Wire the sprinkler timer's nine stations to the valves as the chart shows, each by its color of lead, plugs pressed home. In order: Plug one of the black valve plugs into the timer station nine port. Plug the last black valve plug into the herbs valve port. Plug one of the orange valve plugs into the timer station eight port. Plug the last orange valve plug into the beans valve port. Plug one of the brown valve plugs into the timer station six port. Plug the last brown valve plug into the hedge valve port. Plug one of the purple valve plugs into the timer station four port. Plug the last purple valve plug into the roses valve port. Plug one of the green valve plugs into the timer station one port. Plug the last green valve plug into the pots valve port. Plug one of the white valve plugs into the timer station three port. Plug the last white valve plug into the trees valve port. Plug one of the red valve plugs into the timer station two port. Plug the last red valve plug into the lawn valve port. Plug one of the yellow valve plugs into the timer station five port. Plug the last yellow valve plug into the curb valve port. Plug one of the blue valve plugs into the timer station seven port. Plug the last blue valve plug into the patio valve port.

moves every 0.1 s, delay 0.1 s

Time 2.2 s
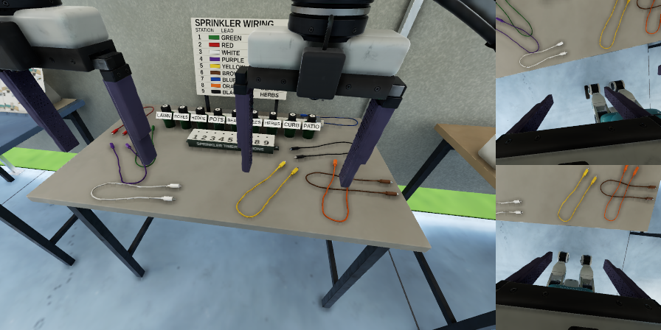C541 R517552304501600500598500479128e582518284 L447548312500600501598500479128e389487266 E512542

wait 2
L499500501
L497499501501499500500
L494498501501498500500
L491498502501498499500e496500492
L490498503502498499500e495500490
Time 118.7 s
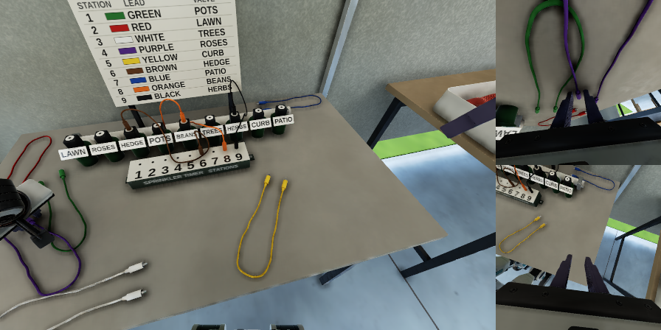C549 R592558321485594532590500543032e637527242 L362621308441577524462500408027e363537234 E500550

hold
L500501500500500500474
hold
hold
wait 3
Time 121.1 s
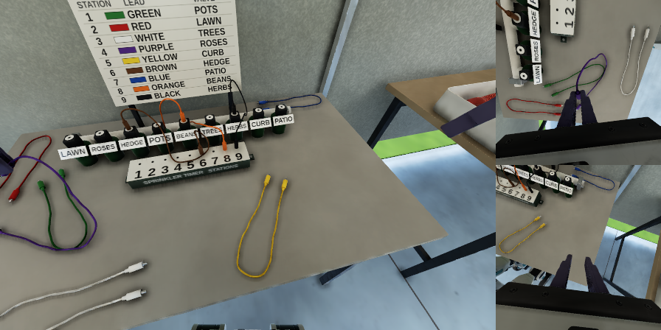C549 R592558321485594532590500543032e637527242 L381577315491600497546501411012e366526247 E500550

L546499516512475487500
L547501517513475488500
L548501518514475489500
L548501519515475490500
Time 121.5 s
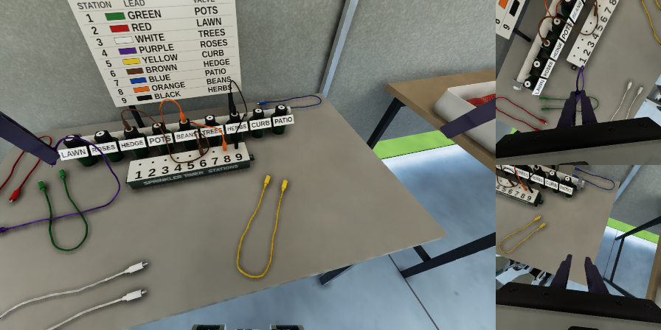C549 R592558321485594531590500543032e637527242 L403576323511598516579501439012e366527245 E500550

L547500520516475492500
L546499521517475494500
L547500520517476495500
L547502519518476497500e518484540
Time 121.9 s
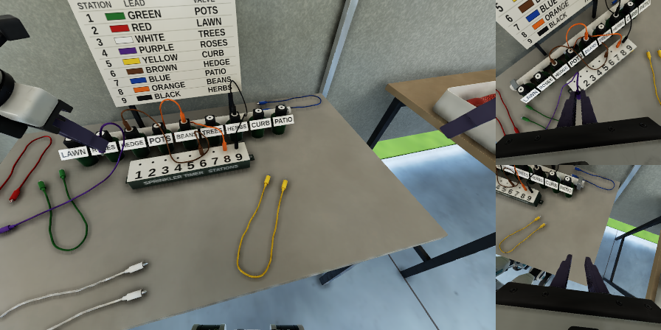C549 R592558321485594531590500543032e637527242 L421576330511591539595501470012e366526249 E500550

L546506519517476498500
R500500500 L542510518516478499500
L536518516514481500500
L524527513510486500500
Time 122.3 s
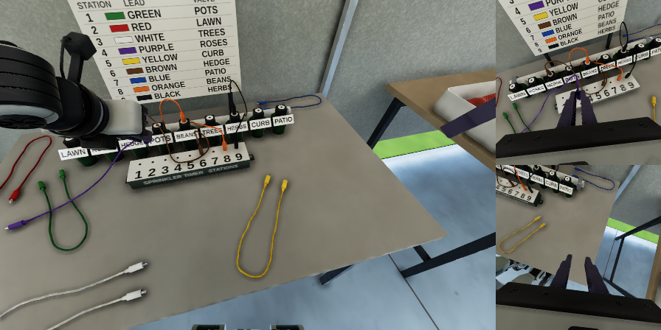C549 R592558321485594532590500543032e637527242 L443579339492576564599502510012e378520271 E500550

L512536511506492499500e524515528
L503540509503497499500e511519514
L498540508e505522507
L496534510e503518504
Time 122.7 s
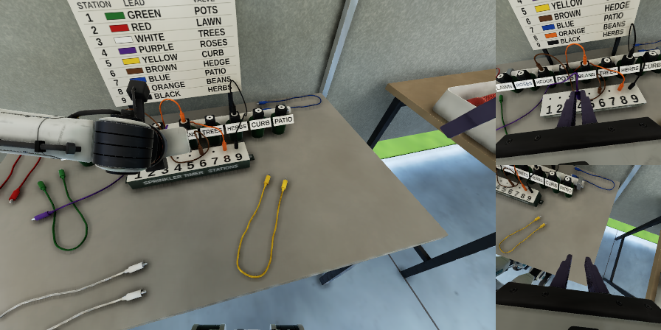C549 R592558321485594532590500543032e637527242 L450593344483569570597500524012e391525286 E500550

L496524513e501511502
L496513514e501505501
L496505514
L497501511
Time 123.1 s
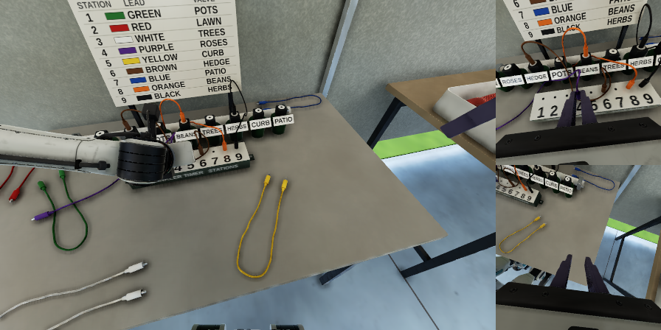C549 R592558321485594532590500543032e637527242 L449604349483569570597500524012e392531288 E500550

L498500507
hold
L499500501
hold
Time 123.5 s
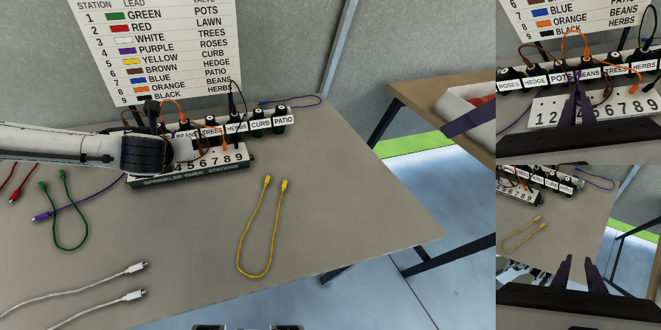C549 R592558321485594531590500543032e637527242 L448605353483569570597499524012e392531288 E500550

hold
hold
L500502500
L500505501
L500507501
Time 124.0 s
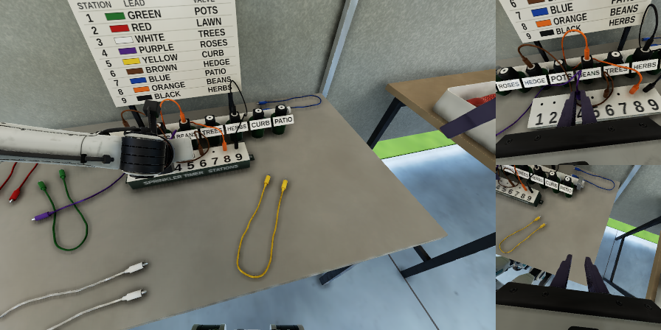C549 R592558321485594532590500543032e637527242 L447606353483569570597499524012e392532288 E500550

L499508500
L499509500
L499511500
L499512500
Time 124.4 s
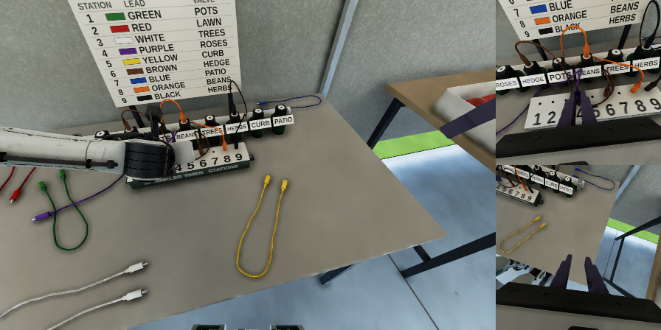C549 R592558321485594532590500543032e637527242 L448608354483568571597499524012e392533288 E500550

L499513500
hold
hold
L499507500
L499504500
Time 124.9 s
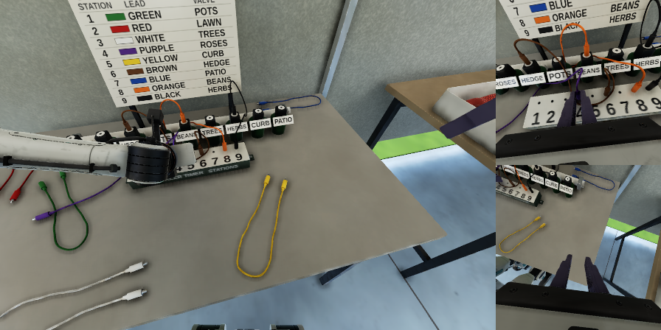C549 R592558321485594532590500543032e637527242 L447609354483567572597499524012e392535289 E500550

L499502500
L499499500
hold
hold
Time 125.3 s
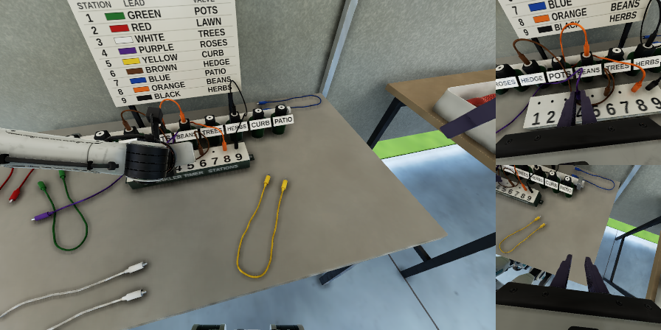C549 R592558321485594532590500543032e637527242 L448609353483568571597499524012e392534288 E500550

hold
L499502500
L499506499e503500502
L499509499
L499512499
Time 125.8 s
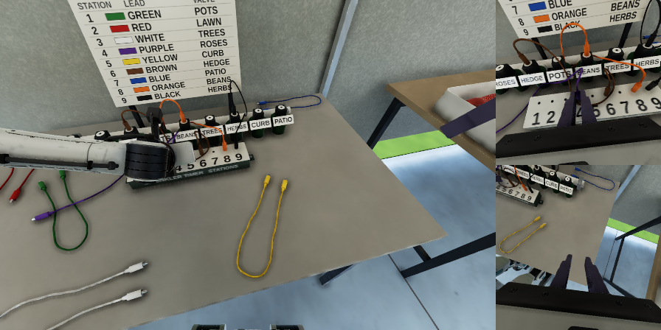C549 R592558321485594532590500543032e637527242 L447609353483568571597499524012e392534288 E500550

L499513499
L499512499
L499510499
L499507499
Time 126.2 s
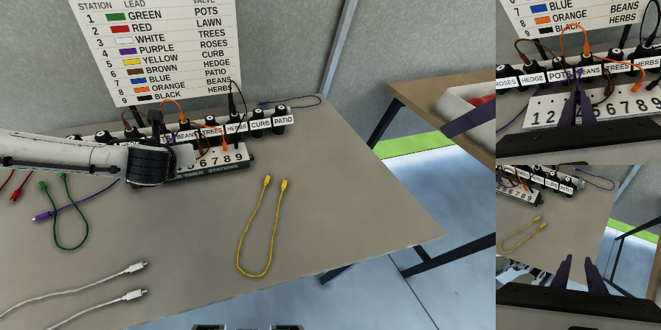C549 R592558321485594532590500543032e637527242 L447609354483567572597499524012e393534289 E500550

L499503499
L500501499
L500500499
hold
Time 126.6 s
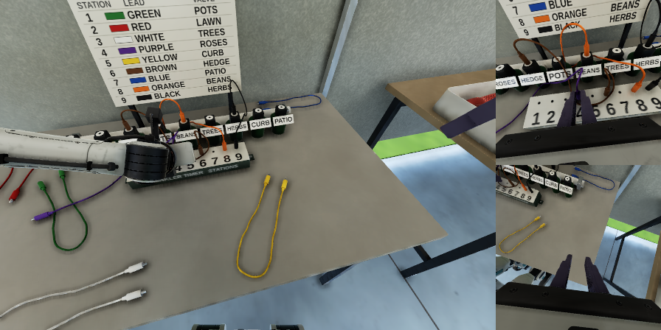C549 R592558321485594531590500543032e637527242 L448608353483568571597499524012e392533288 E500550

hold
L500500499499500500514
L500500499499500500512
hold
hold
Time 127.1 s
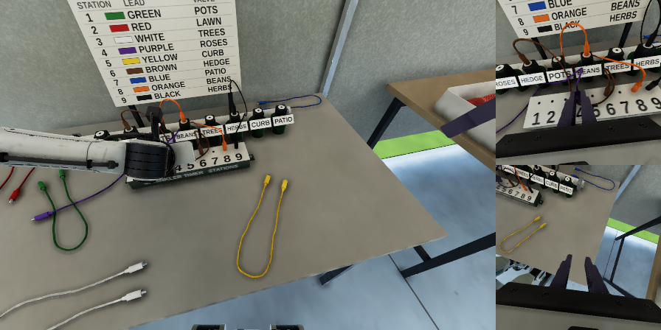C549 R592558321485594532590500543032e637527242 L448608353483569571597499524012e392533288 E500550

hold
hold
L500499499
L500496497
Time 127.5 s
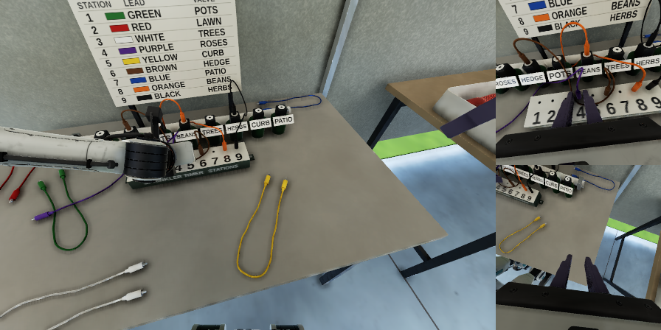C549 R592558321485594532590500543032e637527242 L447608353483569570597499524024e392533288 E500550

L501491494
L503485490498502500500
L504476485494505500500e491480491
L505467481490508499500
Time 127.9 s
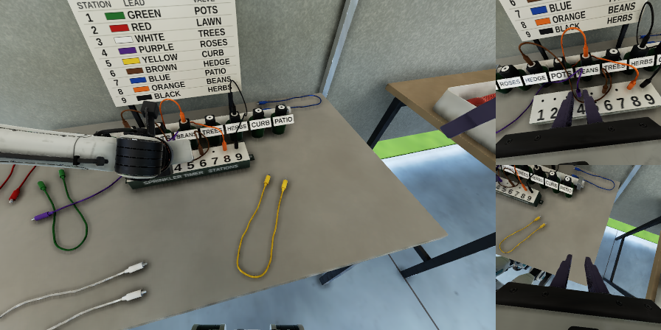C549 R592558321485594531590500543032e637527242 L448605350484570570597500523024e391531287 E500550

L502463478485512499505
L497462477480516499500
L487465478478518499506
L476472479477518500500
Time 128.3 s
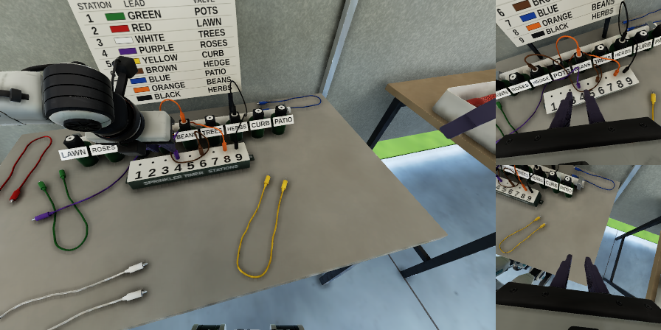C549 R592558321485594531590500543032e637527242 L448587340498586551600502502030e383521277 E500550

L464482481477518502500
L454492482477519504500
L448498483477519505500
L445499483477519507500e499498497
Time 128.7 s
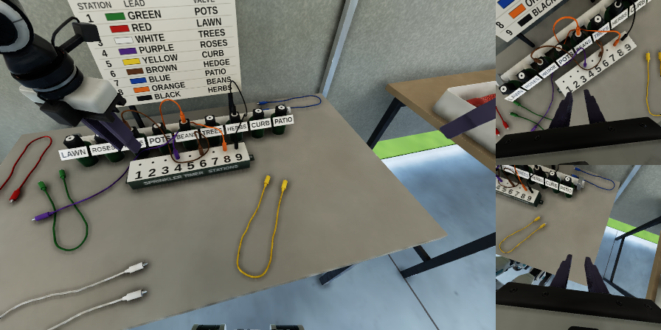C549 R592558321485594532590500543032e637527242 L431580332504598519596501473030e376519267 E500550

L444500483478519509506
L444499482479519511500
L445501482480518513500
L447503483481518515500
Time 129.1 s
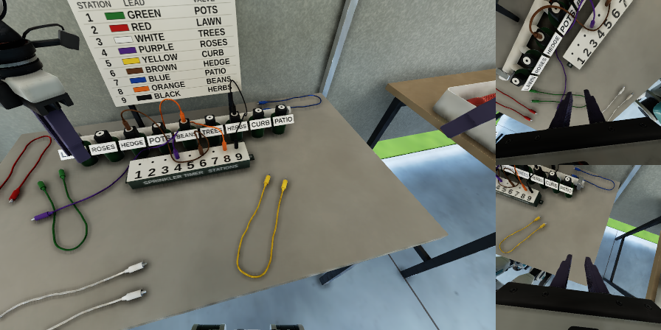C549 R592558321485594532590500543032e637527242 L407580324493599488584500446030e376518267 E500550

L451510485482519516500e508497511
L457520488483519517497
L464529491485519518500
L471538493487518518507
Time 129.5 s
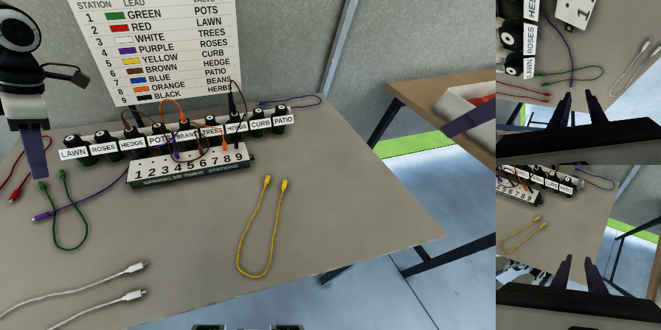C549 R592558321485594532590500543032e637527242 L387586318464588469566500425036e379518271 E500550

L478542495489515516500
L484542495492512512500
L487537494496508507500
L489530494499504503500
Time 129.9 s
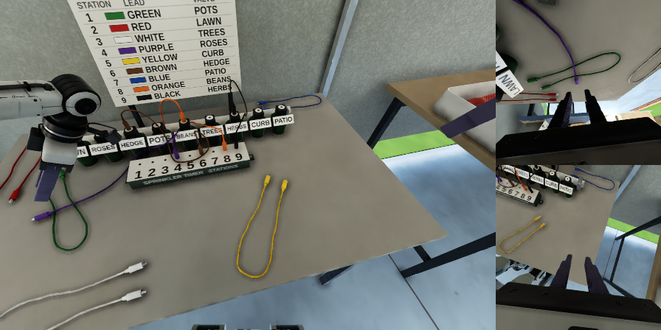C549 R592558321485594531590500543032e637527242 L378604316440573466549500413033e383525278 E500550

L492522496500501501500e500507501
L495515497e501504502
L498509499
hold
